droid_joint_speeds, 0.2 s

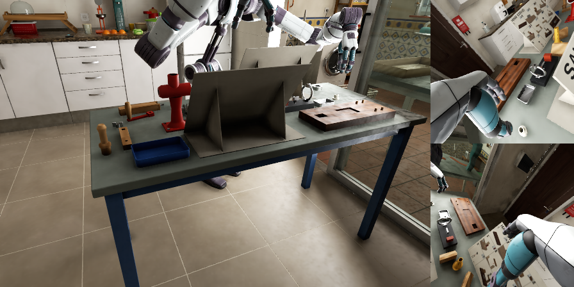R joints 16 63 55 131 79 -104 18, 448 -531 1152, 0 0 -100, 100 0 0, 119, tips 21 -13 152, 30 130 154, 6 130 155. L joints 84 31 -54 107 66 -76 -2, 702 -25 948, 1 1 -100, -46 89 0, 55, tips 22 -16 153, 33 -91 155, 9 -91 154. Torso joints 432. Base. Camera 925 -1475 1230, -49 73 -47, 83 56 1

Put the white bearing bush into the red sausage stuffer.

[0.00, 0.00, 0.00, 0.00, 0.00, 0.00, 0.00, 0.00, 0.000, 0.000, 0.000, 0.000, 0.000, 0.000, 0.000, 0.000, 0.000, -0.20, 0.06, -0.06, -0.27, 0.49, 0.19, -1.17, 0.61, 0.000, -0.003, 0.001, 0.000, -0.007, 0.000, 0.000, 0.013, 0.000, 0.000, 0.000, 0.000, 0.00]
